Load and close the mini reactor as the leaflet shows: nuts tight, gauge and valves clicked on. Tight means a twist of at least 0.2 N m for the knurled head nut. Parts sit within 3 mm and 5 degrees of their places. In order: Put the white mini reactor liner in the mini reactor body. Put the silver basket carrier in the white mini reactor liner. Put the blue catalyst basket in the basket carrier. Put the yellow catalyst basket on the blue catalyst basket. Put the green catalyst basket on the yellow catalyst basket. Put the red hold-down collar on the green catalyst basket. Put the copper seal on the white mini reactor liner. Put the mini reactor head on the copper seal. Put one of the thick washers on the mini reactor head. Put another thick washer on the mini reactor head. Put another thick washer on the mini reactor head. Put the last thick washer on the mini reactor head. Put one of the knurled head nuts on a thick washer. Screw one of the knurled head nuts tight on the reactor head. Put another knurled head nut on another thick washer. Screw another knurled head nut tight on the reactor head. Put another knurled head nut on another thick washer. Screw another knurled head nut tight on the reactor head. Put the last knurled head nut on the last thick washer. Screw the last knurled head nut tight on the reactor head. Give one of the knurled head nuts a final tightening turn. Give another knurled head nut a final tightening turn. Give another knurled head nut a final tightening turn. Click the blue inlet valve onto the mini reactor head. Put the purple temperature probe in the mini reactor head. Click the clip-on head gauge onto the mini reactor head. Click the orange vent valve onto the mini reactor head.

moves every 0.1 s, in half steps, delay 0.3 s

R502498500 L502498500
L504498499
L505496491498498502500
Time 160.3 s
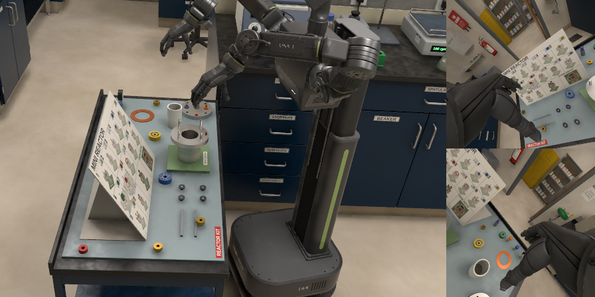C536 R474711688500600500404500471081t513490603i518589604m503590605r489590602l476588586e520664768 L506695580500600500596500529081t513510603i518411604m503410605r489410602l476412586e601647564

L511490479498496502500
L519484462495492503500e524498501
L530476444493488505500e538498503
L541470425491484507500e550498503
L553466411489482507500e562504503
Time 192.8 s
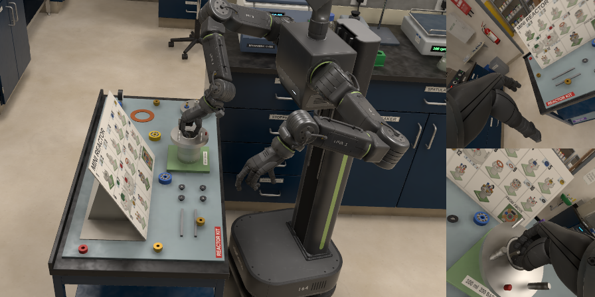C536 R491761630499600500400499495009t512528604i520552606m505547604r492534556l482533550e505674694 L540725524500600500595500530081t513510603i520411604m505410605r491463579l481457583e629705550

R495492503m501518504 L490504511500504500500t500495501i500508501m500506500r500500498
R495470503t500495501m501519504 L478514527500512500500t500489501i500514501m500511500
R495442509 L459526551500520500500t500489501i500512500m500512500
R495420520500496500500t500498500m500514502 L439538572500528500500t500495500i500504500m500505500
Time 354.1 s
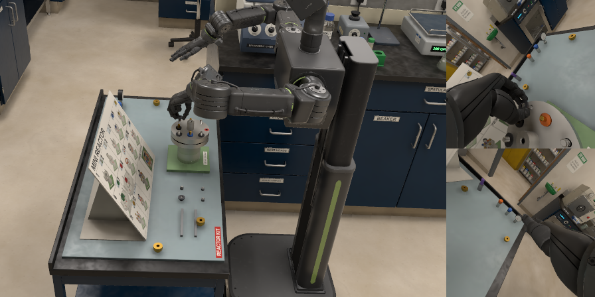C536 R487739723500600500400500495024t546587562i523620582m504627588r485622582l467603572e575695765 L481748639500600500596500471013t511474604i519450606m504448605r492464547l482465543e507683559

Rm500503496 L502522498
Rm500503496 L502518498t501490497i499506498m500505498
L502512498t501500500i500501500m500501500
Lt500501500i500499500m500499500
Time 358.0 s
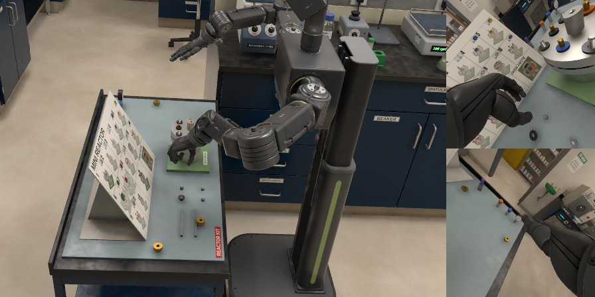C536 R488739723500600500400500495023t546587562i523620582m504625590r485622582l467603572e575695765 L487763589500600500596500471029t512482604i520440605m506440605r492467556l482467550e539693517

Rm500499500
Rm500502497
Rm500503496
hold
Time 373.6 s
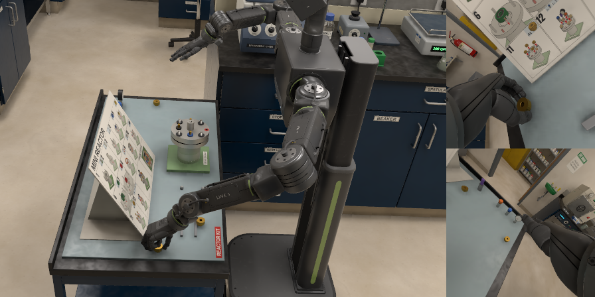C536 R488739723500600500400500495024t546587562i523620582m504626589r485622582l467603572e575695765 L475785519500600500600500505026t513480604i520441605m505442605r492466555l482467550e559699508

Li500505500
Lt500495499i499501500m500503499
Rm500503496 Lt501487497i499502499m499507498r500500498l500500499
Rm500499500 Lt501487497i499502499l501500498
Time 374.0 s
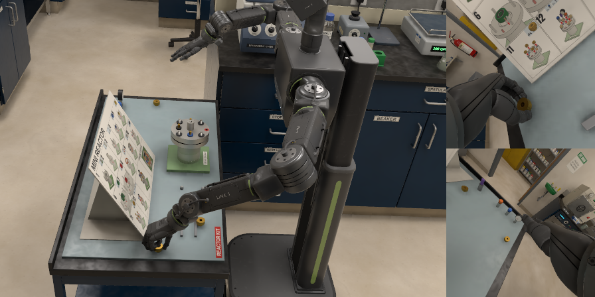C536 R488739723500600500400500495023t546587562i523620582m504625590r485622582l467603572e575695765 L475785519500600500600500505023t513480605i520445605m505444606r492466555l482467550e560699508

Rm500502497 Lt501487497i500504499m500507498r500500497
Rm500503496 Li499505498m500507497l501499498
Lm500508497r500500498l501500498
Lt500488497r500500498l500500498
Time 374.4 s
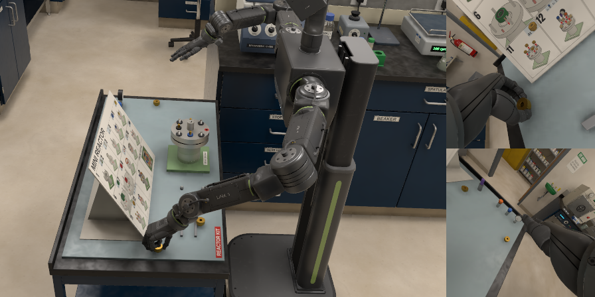C536 R488739723500600500400500495023t546587562i523620582m504625591r485622582l467603572e575695765 L475785519500600500600500505020t513477604i520445605m505445606r492466554l482467548e560699508

Rm500503496 Lr500500498l500500498
hold
Li500504499r500500498l500500498
hold
L503488506500498500500
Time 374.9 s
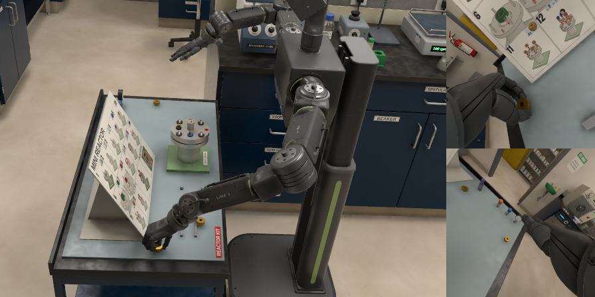C536 R488739723500600500400500495023t546587562i523620582m504626589r485622582l467603572e575695765 L475785519500600500600500505019t513477604i519446605m505445605r492466551l482467545e560699508

L506470515500496500500t499488496r500499498l500499499
L510454539500490500500
L517446567500482500500
L524442594500476500500t500487497r500499499l500499500
L528440614500472500500t500485496i499505499m500509496
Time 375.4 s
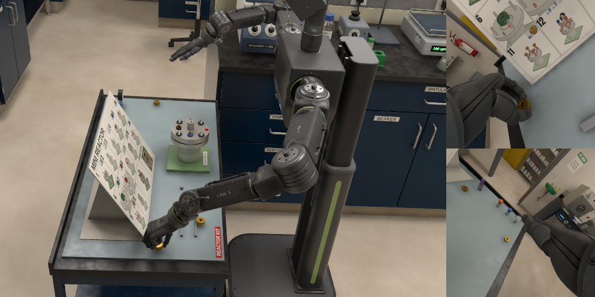C536 R487739723500600500400500495024t546587562i523620582m504626589r485622582l467603572e575695765 L476782520500600500600500507019t513477604i520446605m505445606r492466548l482466543e560698508

L532440625500470500500t500483495i499506498m500510496r499499499
Rm500499500 L532442629500468500500i499507498
Rm500503496 L533444633500468500500t500483495e437492517
L535446633500466500500e418488525
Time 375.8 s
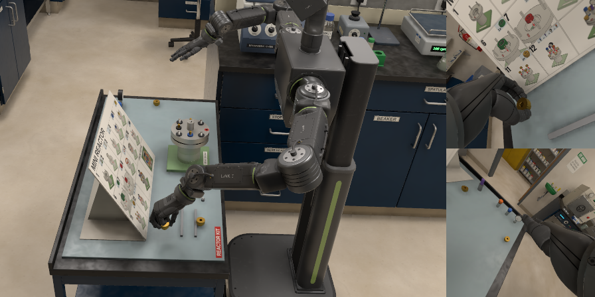C536 R488739723500600500400500495024t546587562i523620582m504626589r485622582l467603572e575695765 L479773535500600500598500519019t513477604i520446605m505445605r492465547l482465543e563698507

L534450627500468500500
Rm500503496 L531456619500472500500e398478541
L528460612502476500500e384428561
Rm500499500 L528460612502476498500e366374595
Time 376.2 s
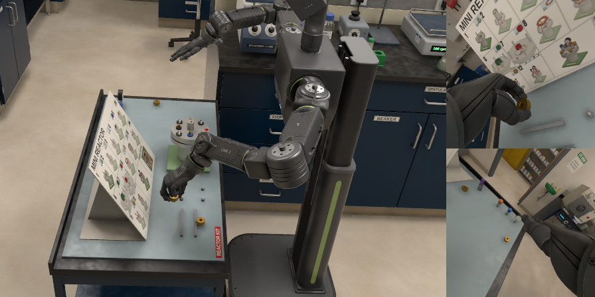C536 R488739723500600500400500495024t546587562i523620582m504626589r485622582l467603572e575695765 L484765556500600500593500537019t512477604i520446605m506445605r491464547l482465543e555697509

Rm500503497 L531456615500472498500e356338640
L533454617498468498500e370334671
L536452623496466498500e392350693
Rm500500499 L536452627496466498500e422372704
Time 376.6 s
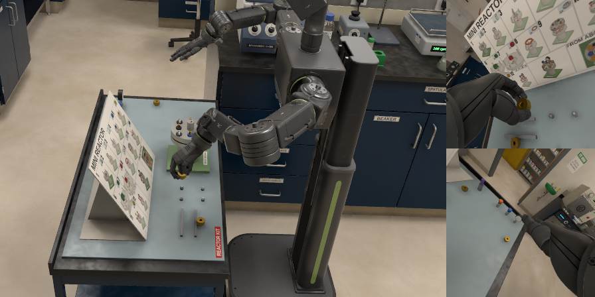C536 R488739723500600500400500495023t546587562i523620582m504625591r485622582l467603572e575695765 L488758575500600502587499549019t512477604i520447605m506445605r491464547l482465543e537688518

Rm500500499 L536454631498466498500e450388709
Rm500500499 L537458633500466498500e478402708
Rm500503496 L537462633500466498500e504414701
Rm500503496 L533474619502470498500e517436675
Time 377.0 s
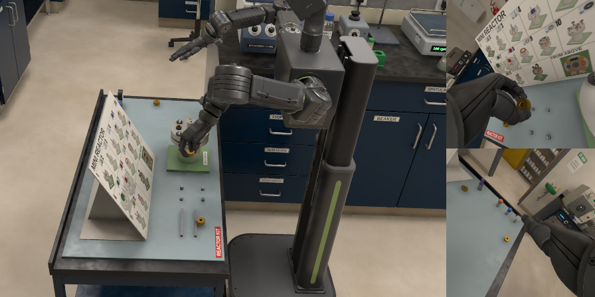C536 R487740723500600500400500495024t546587562i523620582m504627589r485622582l467603572e575695765 L493751595499600500577500564019t512477604i520447605m506445605r491464547l482465543e518664546

L529486597502476500500e512470629
L521494566502484500500e502496576
L512498535
L505500513
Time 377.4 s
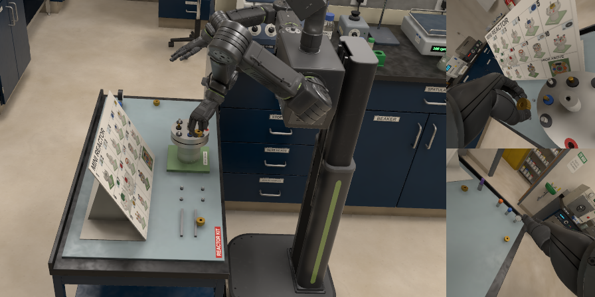C536 R488740723500600500400500495024t546587562i523620582m504626589r485622582l467603572e575695765 L499745615500600499564501577019t512477604i520447605m506445605r491464547l482465543e517650578

Lt502483495i499505499m499511496
hold
hold
hold
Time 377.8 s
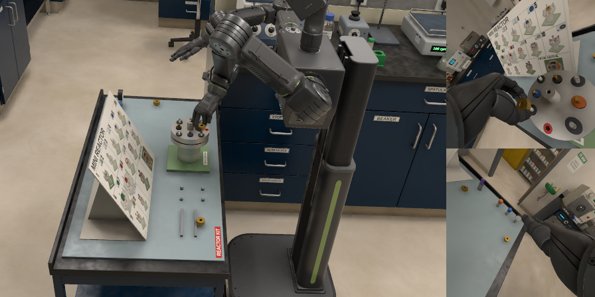C536 R487739723500600500400500495024t546587562i523620582m504626589r485622582l467603572e575695765 L500745622500600500560500580019t512477604i520446605m506445605r491464547l482465543e517649587

Rm500499500 L504500498
Rm500503496 L504506498
L504514498e488520497
L504520498
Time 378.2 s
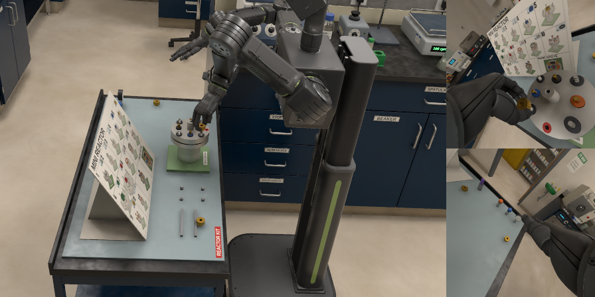C536 R488739723500600500400500495023t546587562i523620582m504626589r485622582l467603572e575695765 L500745622500600500560500580019t513477604i520446605m505445606r491464547l482465543e517649587

Rm500503496 L502522498
L502516498
Rm500499500 Lt499483495i499507498m500511495
Rm500503497
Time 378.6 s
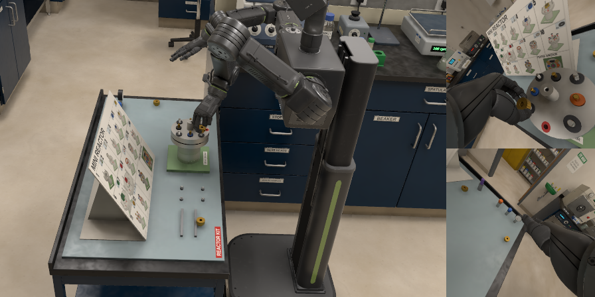C536 R488739723500600500400500495024t546587562i523620582m504626589r485622582l467603572e575695765 L501747622500600500560500580019t513477604i520446605m505445606r491464547l482465543e516651587

hold
hold
Rm500500499 L502502500500542500500
Rm500500499 L502502498500584500500
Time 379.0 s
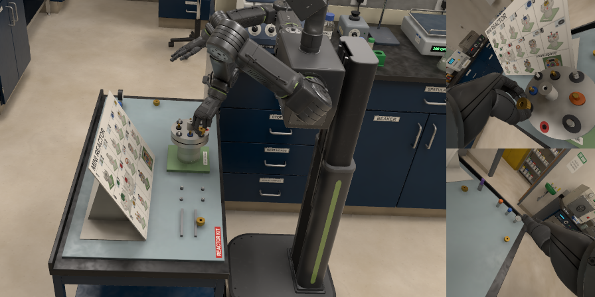C536 R488739723500600500400500495024t546587562i523620582m504626589r485622582l467603572e575695765 L500749622500600500560500580018t513477604i520446605m505445605r491464547l482465543e515653587

Rm500500499 L504502498500618500500
Rm500503496 L506502497500632498500e498510394
Rm500503496 L504502498500638498500e497526365
L504502498502638500500
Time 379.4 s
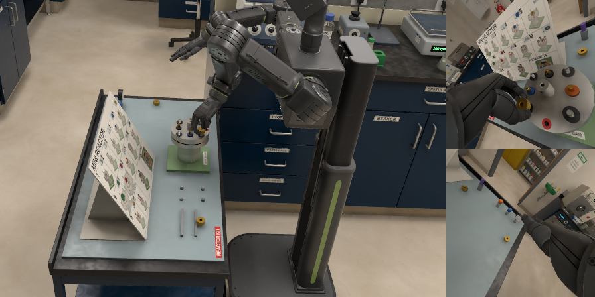C536 R488739723500600500400500495023t546587562i523620582m504626589r485622582l467603572e575695765 L500749622500600500578500563018t512477604i520447605m505445605r491464547l482465543e515652586

L506502497502638500500e519550339
L506502497502638502500e528572330
L504502496500640502500e537582337
L503502494502634502500e539566375
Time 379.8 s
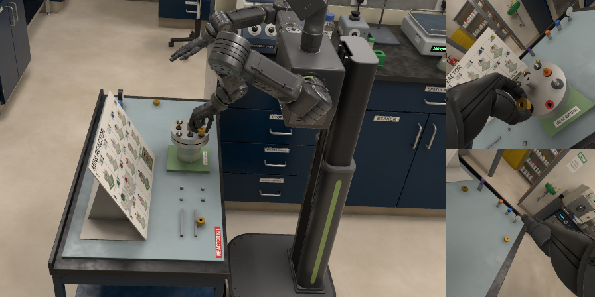C536 R488739723500600500400500495024t546587562i523620582m504626589r485622582l467603572e575695765 L500749622501600500600499494018t513477604i520447605m505446605r491464547l482465543e516653568

L502502496502606504500e530540424
L502502496504574502500e518516464
L502502498504550502500
L500502498502538500500
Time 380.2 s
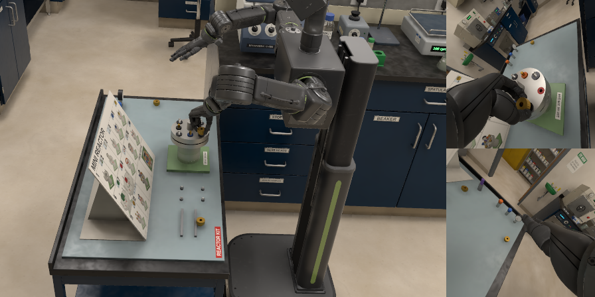C536 R487739723500600500400500495024t546587562i523620582m504626589r485622582l467603572e575695765 L501749622501600498569498428018t513476604i520446605m505445605r491464547l482465543e521663544

Rm500499500 L502502498502534500500
Rm500503496 L502502498502534500500e501448544
L502502498500532500500e501436562
L498502496500532502500e499456546
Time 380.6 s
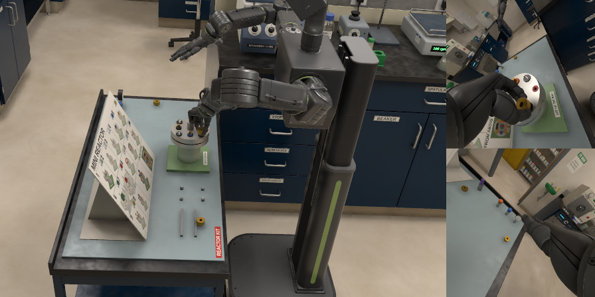C536 R488739723500600500400500495024t546587562i523620582m504626589r485622582l467603572e575695765 L501749622501600500545499411018t513477604i520447605m505445605r491464547l482465543e523663540

Rm500503496 L498502498500542502500e492534483
Rm500499500 L498502498500568502500
Rm500502497 L500502496502596500500
Rm500503496 L499502494502618498500t498482494i499504499m500508497e469662453
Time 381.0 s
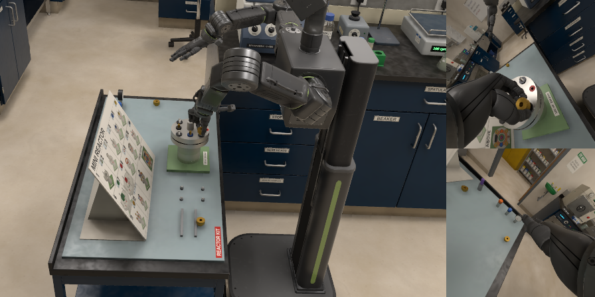C536 R488740723500600500400500495024t546587562i523620582m504626589r485622582l467603572e575695765 L501749622500600499528499404018t513477604i520447605m505445605r491464547l482465543e523654548

L499502494504630498500e460618504
L500502498504636498500
Rm500503496 L502502500504630498500t497489497i499505499m500508498e449556564
L502498500504594498500t499497499i500502499m500503499
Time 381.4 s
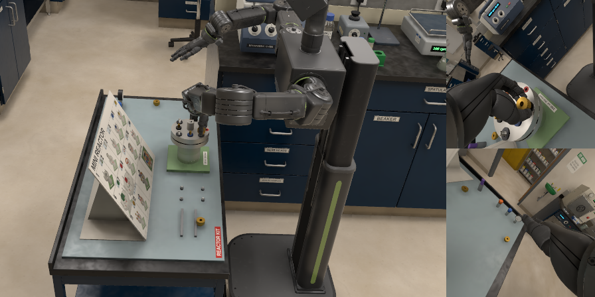C536 R488739723500600500400500495023t546587562i523620582m504626590r485622582l467603572e575695765 L501749621499600498478498402018t514476604i520446605m505445605r491464547l482465543e520674537

L502496502502544498500t500501500i500499500m499500500
L502496502502474498500t500501500m500499500e510490485
L502496500500420500500t499501500i500498500m500498500
L502498498500382500500t499502500i500498500m500497500
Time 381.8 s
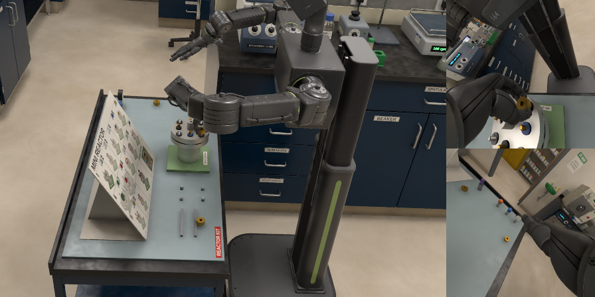C536 R487740723500600500400500495023t546587562i523620582m504626589r485622582l467603572e575695765 L501749622500600500425500434020t515477604i520445605m506445605r491464547l482465543e513685544

L502498498500372500500t500503500i500496500m500496500e549436450
L502496500502378500500t500503500
L502496502504392502500t499502500r500502502l500501503
L500496502504404502500m500499500r500502505
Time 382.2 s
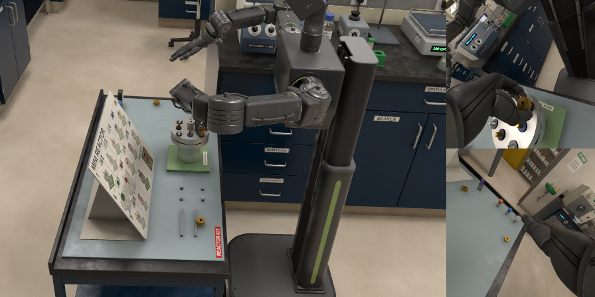C536 R487739723500600500400500495024t546587562i523620582m504626589r485622582l467603572e575695765 L500749622500600499457499410025t514480604i520442605m505442605r491464547l482465543e516682540

L502496500504426502500r500501504l501502503e518350595
Rm500499500 L510496499504446498500r500499504l501501503
Rm500503496 L510496497504458496500r500500504
L506498495502462498500t499500500
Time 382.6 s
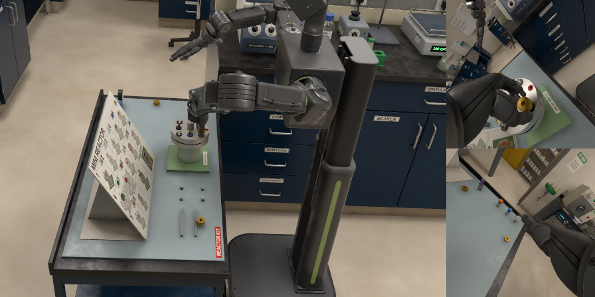C536 R488739723500600500400500495024t546587562i523620582m504626589r485622582l467603572e575695765 L500749622499600499516499401030t514482604i520439605m505439605r491466550l481466546e522666540

L499498494500462500500l500500501
Rm500503496 L498498496500462502500r500500501l500500501
L500498500500464502500l500500502
Rm500499500 L500498502500452502500
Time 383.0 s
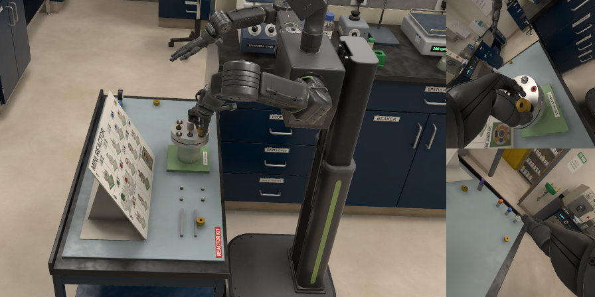C536 R488739723500600500400500495024t546587562i523620582m504626589r485622582l467603572e575695765 L501749622501600500539500408030t513482604i520439605m505439605r491466554l482467548e523660542

Rm500503497 L502500500500424500500e480550498
L500500498500394500500
L500498498502372502500e446530562
Rm500500499 L500496500502364502500e441482609
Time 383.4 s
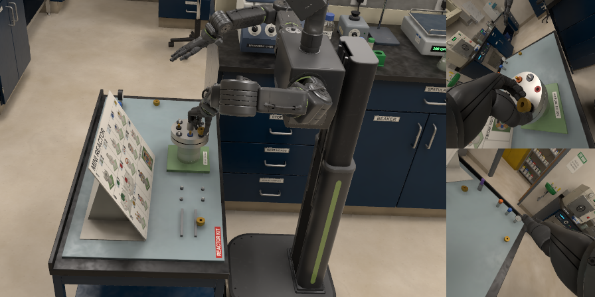C536 R488739723500600500400500495023t546587562i523620582m504625591r485622582l467603572e575695765 L501749622500600499559499419030t513482604i520439605m505440605r491466555l482467550e523668537

Rm500500499 L502496502500362504500e446432655
Rm500500499 L502496500498362502500e466400685
Rm500503496 L502498498496360502500e491388698
Rm500503496 L501498494496360502500e517392695
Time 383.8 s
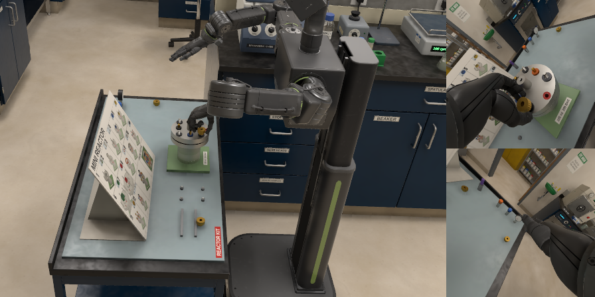C536 R487739723500600500400500495024t546587562i523620582m504627589r485622582l467603572e575695765 L501749622502600501597498474030t513482604i520439605m505439605r491466555l482467550e516673544

L501498494496358502500e527420670
L501496494498358502500t500496500i499504500m500504500
L504496496498358502500t500495500i499505500m500505500e501502580
L504498498498376500500i500505500m500505500e500508558
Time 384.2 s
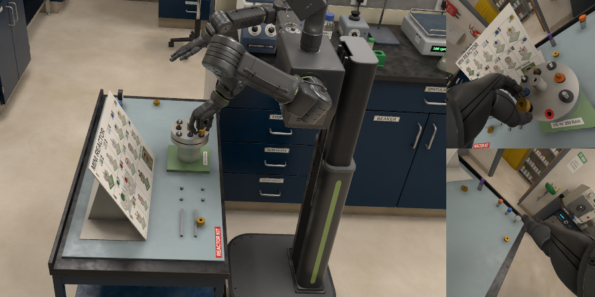C536 R487739723500600500400500495024t546587562i523620582m504626589r485622582l467603572e575695765 L500749622501600501588499548030t513482604i520439605m505439605r491466555l482467550e512657573

L504500500498416498500t500501500i500505500m500505500
L504500500500456498500i500505500m500505500
Li500505500m500503500
Lt501493499i500503499m500503499l501500499
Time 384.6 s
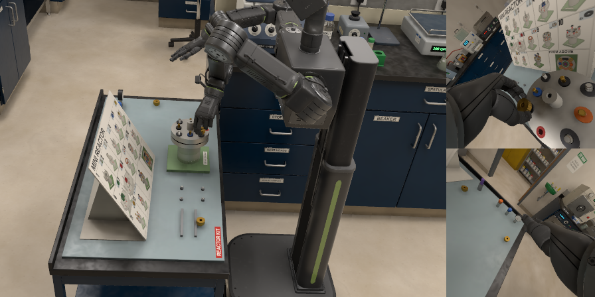C536 R487739723500600500400500495024t546587562i523620582m504626589r485622582l467603572e575695765 L500749621500600500533500594023t511480605i520445605m505444605r491466555l482467550e514654589

Rm500499500 Lt502486497i499505498m500505497r500500498l501500498
Rm500503496 Lt502483496i498507498m499507497
Lt501488497i499506498m499506497r500500498l501500498
L502498498500502500500r500500498l501500498
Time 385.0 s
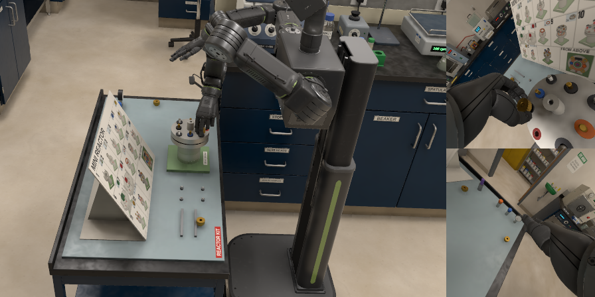C536 R487739723500600500400500495023t546587562i523620582m504626589r485622582l467603572e575695765 L500749621500600500521500598021t512480604i520447606m506446606r491466555l482467550e514654591

Rm500503496 L502498498500534500500r500500498e494504485
L502498498500576500500m500506498r500500498l500500498
Rm500499500 L502498498500612502500r500500498l500500498
Rm500503497 L502498498500630502500t500487497r500500498
